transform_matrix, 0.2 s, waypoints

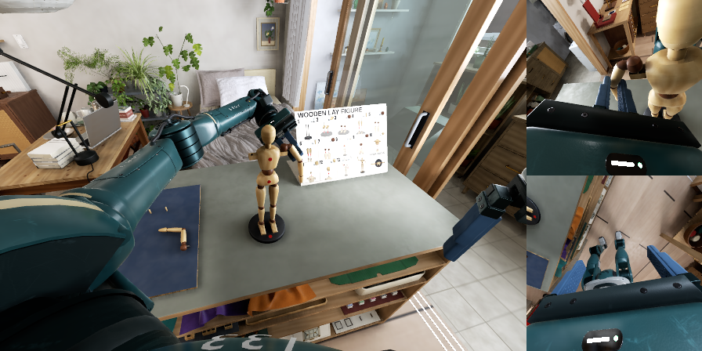R 326 -133 363, 0 0 -100, 0 -100 0, 110. L 543 211 276, -37 -84 -40, -63 55 -55, 14. Base. Head 31 38. Camera 103 44 571, 67 41 -62, 52 -86 0
right matrix: 1.000 -0.001 0.000 0.326 -0.001 -1.000 0.002 -0.133 0.000 -0.002 -1.000 0.363; gripper: 0.110
left matrix: -0.677 -0.633 -0.374 0.543 -0.049 0.546 -0.836 0.211 0.734 -0.548 -0.401 0.276; gripper: 0.014
base: 0.000 0.000 0.000
head: 0.545 0.671

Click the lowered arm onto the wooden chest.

left matrix: -0.677 -0.633 -0.375 0.543 -0.049 0.547 -0.836 0.211 0.734 -0.548 -0.401 0.276; gripper: 0.025
